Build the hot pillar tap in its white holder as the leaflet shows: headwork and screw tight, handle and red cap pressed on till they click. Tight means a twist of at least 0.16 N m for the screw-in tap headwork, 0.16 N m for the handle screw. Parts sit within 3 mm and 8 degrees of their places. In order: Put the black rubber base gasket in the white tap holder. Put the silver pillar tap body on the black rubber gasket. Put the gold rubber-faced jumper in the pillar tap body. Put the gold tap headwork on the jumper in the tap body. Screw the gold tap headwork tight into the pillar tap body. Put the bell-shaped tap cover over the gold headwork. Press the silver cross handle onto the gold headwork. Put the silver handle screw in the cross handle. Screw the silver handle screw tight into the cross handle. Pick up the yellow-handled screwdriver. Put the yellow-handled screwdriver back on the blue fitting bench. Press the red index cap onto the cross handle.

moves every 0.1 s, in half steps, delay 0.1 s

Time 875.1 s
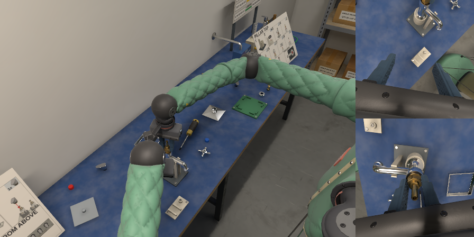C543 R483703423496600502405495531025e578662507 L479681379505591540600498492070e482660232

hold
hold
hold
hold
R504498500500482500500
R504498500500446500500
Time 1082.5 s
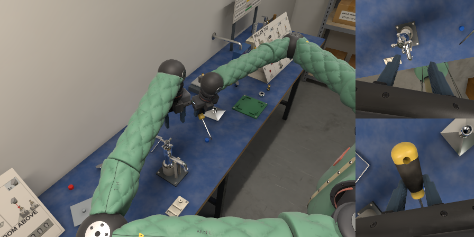C543 R517705477484595527587501549031e631655535 L491674429503600499589497546052e458643309

R503480487514470506500
R505482487514470506500
R504482485513470509500
R503484483512472510500
R501488479509472513500
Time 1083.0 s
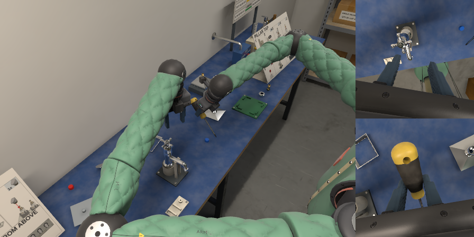C543 R518701474469589533571498571031e634651536 L491674429503600499589497546052e458643309

R500492478506472517500
R500494478505472520500
R500492478503472521500
R500492478503472519500
R501494475505472520500
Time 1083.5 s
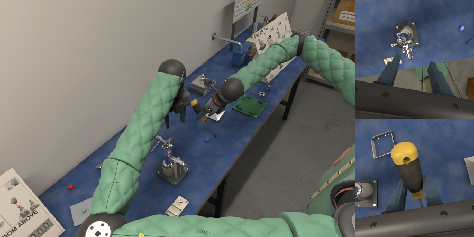C543 R518699468448581527550504586031e641653538 L491674429503600499589497546052e458643309

R501494475505472520500
R501494475503472519500e533512504
R501492475503472519500
R500492473505472520500
R501494470505472520500
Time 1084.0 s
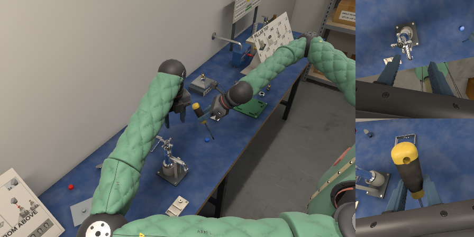C543 R517698462430570514526506596031e650656539 L491674429503600499589497546052e458643309

R502494472503472521500
R502492472503472521500
R502492472504472518500 L502498499
R502490472504472518500 L512498505
R502492472505472520500 L523496511
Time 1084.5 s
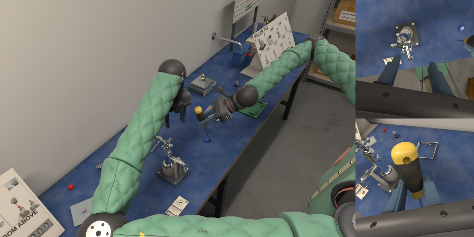C543 R518697455417556497500504600031e659660539 L491674429503600499589497546052e458643309

R503494474505472520500 L537496517
R499492471503472521500 L546496522503498501500
R488492461498472519500 L550498524
R474494452496472520500 L547500523
R465496448494474519500e470554493 L545498523
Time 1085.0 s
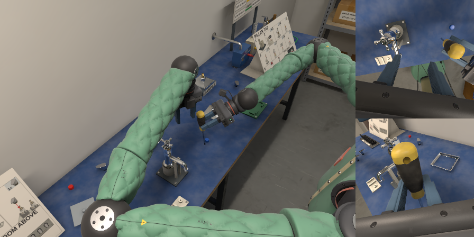C543 R516696447412541476474500597031e663664539 L502674435503600500589497546052e458643317

R464498451492474520500e466568486 L544498521
R473498460493480517500e471556487 L537496515
R482496473496486511500e475534490 L525496510
R492496484498494505500e484516495 L514496502
Re490504498
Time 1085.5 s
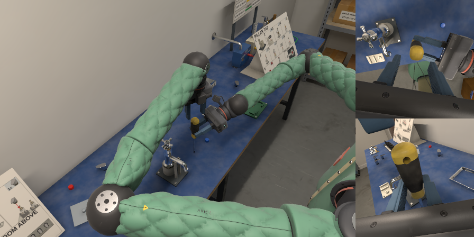C543 R509696439413528459458500591031e657677537 L511674440503600500589497546052e459642326

R502498495
hold
L499496498
hold
R500498496
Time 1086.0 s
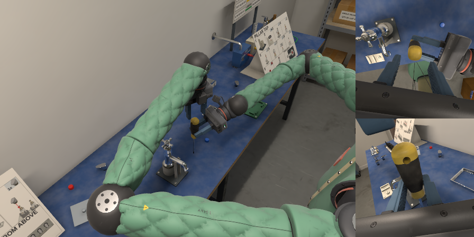C543 R509696438413527459458500591031e657677536 L511674440503600500589497546052e460642326

L498498496
R500498496
hold
hold
L500508500500500500496
L498520501499502503500
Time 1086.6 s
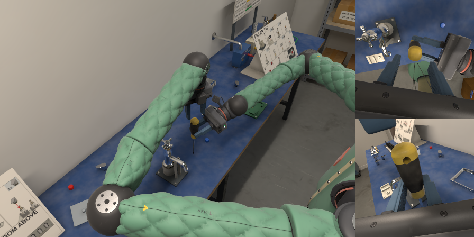C543 R508696438413527459458501591031e656678536 L510674440503600500589497546052e459643326

L496532502497502504500
L496540502e499518507
L497544499498500501500
L500540496
L502532495
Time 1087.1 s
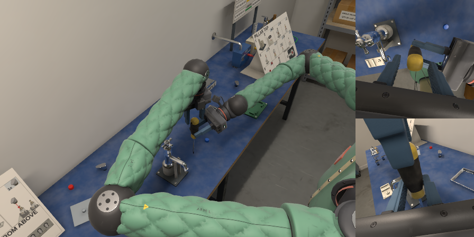C543 R508696438413527459458501591031e657677536 L510683441501600498589500546052e460646327

L503518496
L501508497
hold
L501496497
hold
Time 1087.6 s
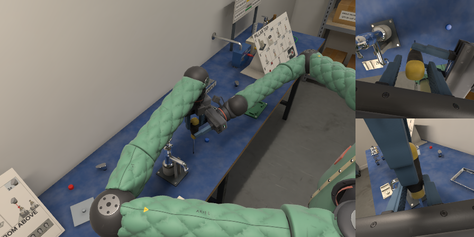C543 R508696438413527459458501591031e657677536 L510689441501600498589500546048e459649326

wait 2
L501500497
L501504497
L501506497
L499506498
L499506498
L501508497
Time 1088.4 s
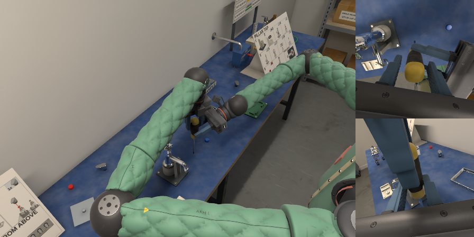C543 R508696438413527459458501591031e657677536 L510690441501600498589500546048e460650326

L501506497
hold
hold
hold
L503498496500500500494
L502498495
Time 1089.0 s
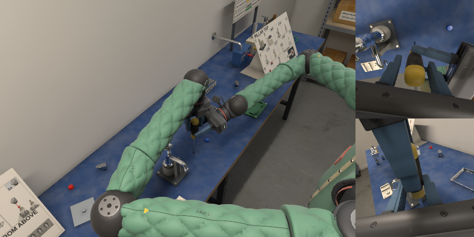C543 R508696438413527459458501591031e657677536 L510692441501600498589500546048e460650326

L502498495
L502498495500500500460
L501498497500500500460
L501498497500500500490
L501498497500500500490
L501496497500500500490
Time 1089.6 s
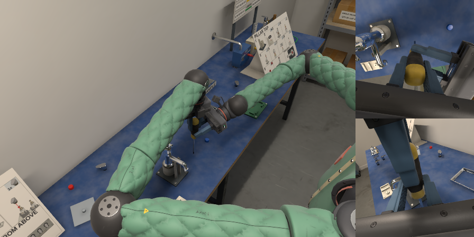C543 R508696438413527459458501591031e657677536 L510692441501600498589500546028e460651326

hold
hold
R500498496 L501498497
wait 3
R500498496502498499540
R500498496502498499540
R500498496500500500540
R500498496500500500538
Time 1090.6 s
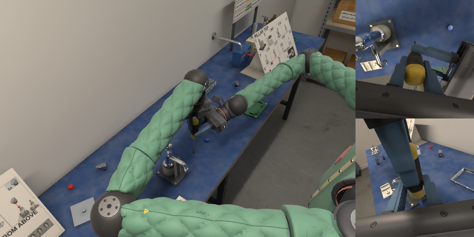C543 R508696438413527459457501590034e656676536 L510692441501600498589500546028e460651326

hold
R501496497
hold
hold
L500488496502500499500
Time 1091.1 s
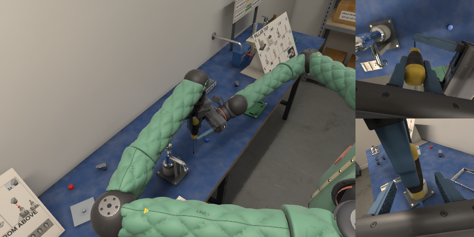C543 R508696438413527459457501590072e656677536 L510692441501600498589500546028e460651326

L500470496
R504496498502500499500 L497454495
R511494499504500498500 L496440493502500499500
R517492503504500496500 L496434493
R520490504504500494500 L497430495502500499500
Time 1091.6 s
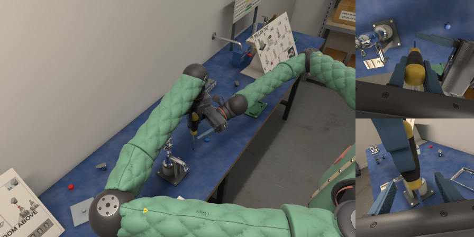C543 R509696438413528459457500590072e657675537 L509684440502600499589499546028e459647326

R516490505505500493500 L496432497e501448497
R513492503507500492500 L494434496502498499500e503426492
R508492498506500490500 L489434492e503438487
R504488494505500488500 L486432489502500499500
R501494493505500488500 L482438486
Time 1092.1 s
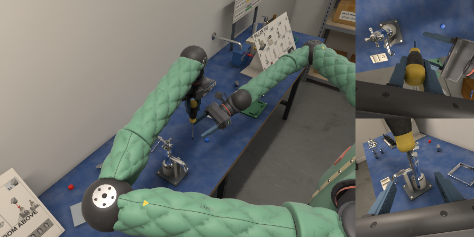C543 R513694440415536461457499590072e658665539 L508667440503600500589498546028e460632323

R497490495506500490500 L481436489e503470496
R499492494506500490500 L482438487e506444486
R500492496505500488500 L481440485e507440479
R502492495505500488500 L477448480
R502490495506500490500 L468460476
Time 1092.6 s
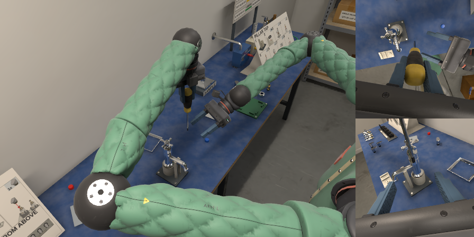C543 R513693439419546463457499590072e654654539 L502651437503600500589497546028e461620319

R499492494506500490500 L455476471
R498492492505500488500 L447490466
R498492492505502488500 L447498464
R501488493505502488500 L447500464
R502490495506500490500 L455500471
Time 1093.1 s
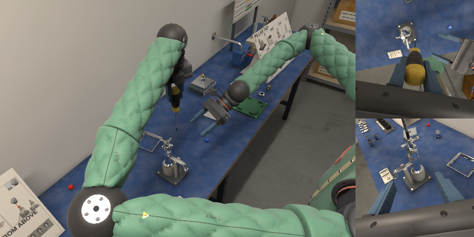C543 R512691438424555465458498591072e649645539 L491646430503600501589497546028e461620309

R501492497505500493500 L464500477
R502496499 L479500486
hold
hold
hold
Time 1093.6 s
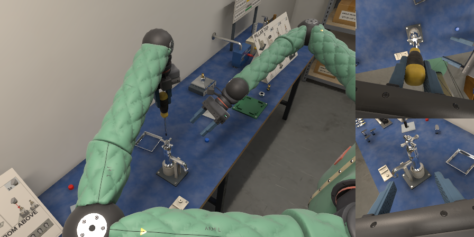C543 R512690438427560468458498591072e647641539 L482647425503600501589497546028e460622303

hold
hold
L504496498e500498509
hold
L504496498
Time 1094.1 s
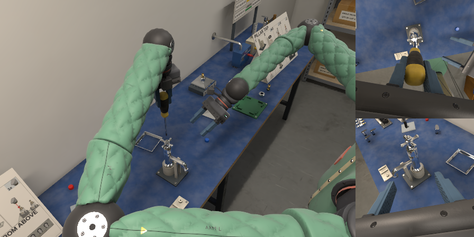C543 R512690438427560467458498591072e647641539 L483647425503600500589497546028e460621303

hold
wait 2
L501502497
L500506496
L500508496
L500506496
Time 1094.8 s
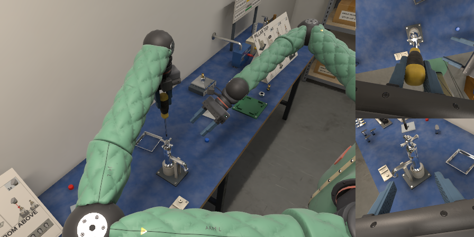C543 R512690438427560467458498591072e647641539 L483648425503600500589497546028e460621303

L501506497
L501508497
L500506496
L500504496
hold
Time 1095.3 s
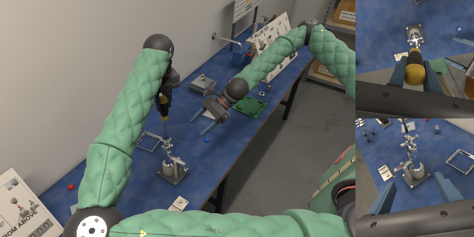C543 R512690438427560467458498591072e647641539 L482651425503600500589497546028e460623302

hold
hold
L504498498
hold
L504500498
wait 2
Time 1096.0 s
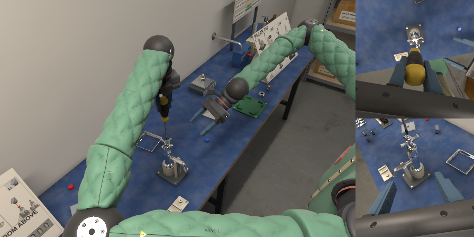C543 R512690438427560467458498591072e647641539 L483652425503600500589497546028e460623302

L502496499
hold
hold
hold
hold
hold
hold
hold
hold
L502494499
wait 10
L503498496
hold
L502500499
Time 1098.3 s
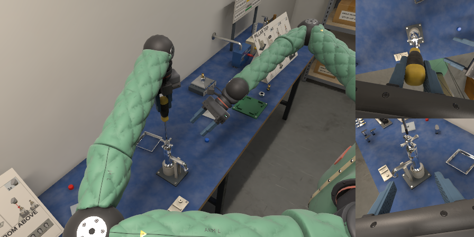C543 R512690438427560467458498591072e647641539 L483652425503600500589497546028e460623302

L502500499
L502500499
L504500498
L503500496
L501500497
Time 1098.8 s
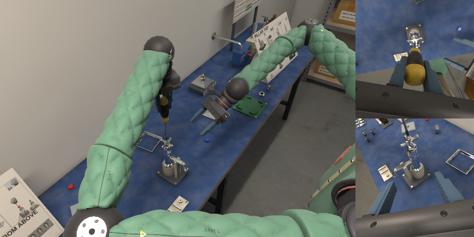C543 R512690438427560467458498591072e647641539 L483653425503600500589497546028e460624302

L502500499
L502500499
L502500499
L501500497
L504500498
hold
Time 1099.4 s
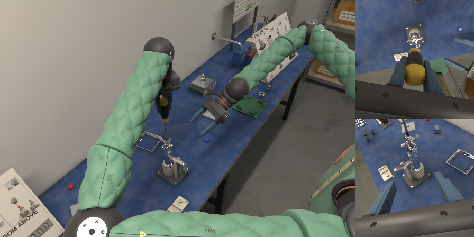C543 R512690438427560467458498591072e647641539 L483653425503600500589497546028e460624302

L502500499
hold
L502498499
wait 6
L503500496
hold
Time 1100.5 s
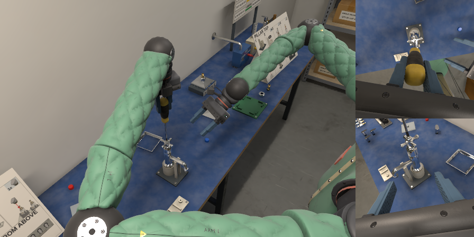C543 R512690438427560467458498591072e647641539 L483653425503600500589497546028e460624302

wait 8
L502502499
L502500499
hold
L502500499
hold
hold
hold
hold
hold
hold
L501502497
L501500497
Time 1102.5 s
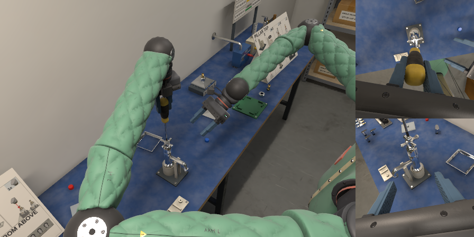C543 R512690438427560467458498591072e647641539 L483653425503600500589497546028e460624302

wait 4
L504500498
hold
hold
hold
L504500498
hold
L502500499
hold
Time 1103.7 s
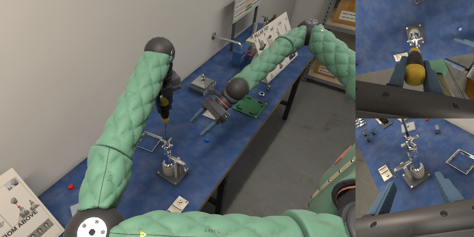C543 R512690438427560467458498591072e647641539 L483653425503600500589497546028e460624302

hold
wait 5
L501496497
L501494497
L501492497
L502490499
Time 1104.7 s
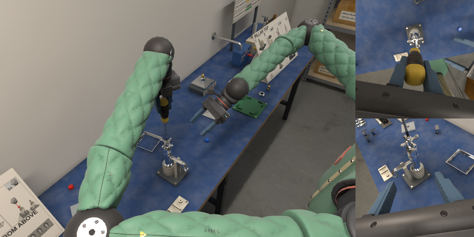C543 R512690438427560467458498591072e647641539 L483653425503600500589497546028e460624302

hold
L504494498
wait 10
L501498497
hold
hold
L501496497
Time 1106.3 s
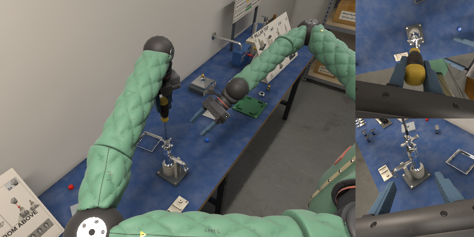C543 R512690438427560467458498591072e647641539 L483652425503600500589497546028e460624302

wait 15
L503500496
L503502496
L504502498
L502500499
L502502499
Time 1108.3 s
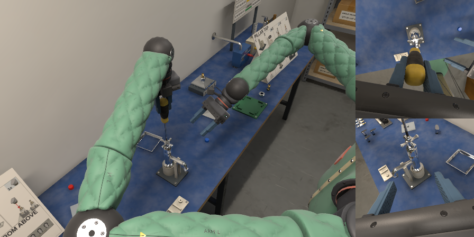C543 R512690438427560467458498591072e647641539 L483653425503600501589497546028e460625301

L501502497
hold
L502498499
R501498497
hold
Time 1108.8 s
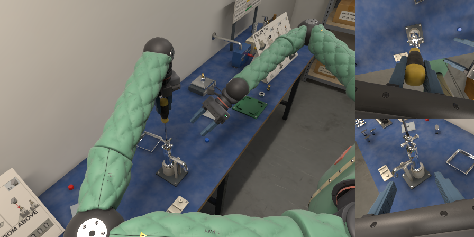C543 R512690438427560467458498591072e647641539 L483653425503600501589497546028e460625302

hold
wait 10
L501500497500504500500
L501500497500510500500
L501500497500514500500
L501500497500516500500
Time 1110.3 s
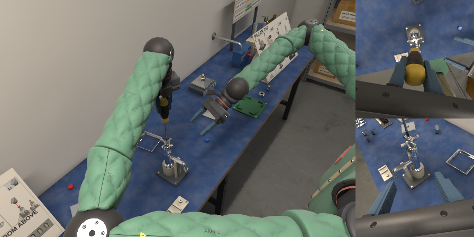C543 R512690438427560467458498591072e647641539 L483653425503600501590497543028e460625302

L501500497500518500500
L501500497500518500500
L501500497500516500500
L503502501498516501500
L503502501498516501500
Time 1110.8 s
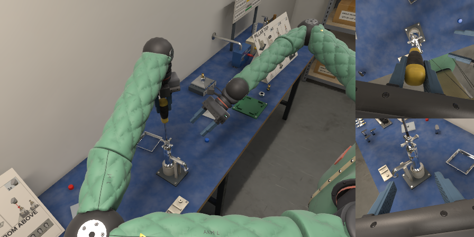C543 R512690438427560467458498591072e647641539 L483653425503600500596497529028e460626302

L502500499500516500500
L502502499500518500500
L501502497500518500500
L501502497500516500500
L502500499500516500500
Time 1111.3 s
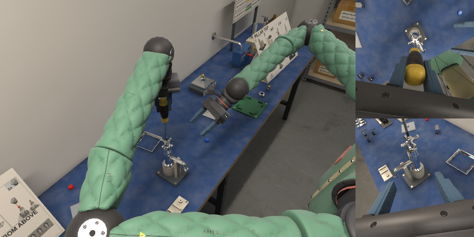C543 R512690438427560467458498591072e647641539 L483653425503600499599497515028e459627303

L504500496501518502500
L504500496501518502500
L501500497500516500500
L499500498499516498500
L502502499500518500500
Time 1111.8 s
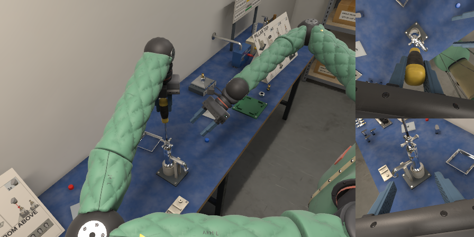C543 R512690438427560467458498591072e647641539 L484653425502600499600498499028e459628303

L502500499500518500500
L501500497500516500500
L501500497500516500500
L502502499500518500500
L502502499500518500500
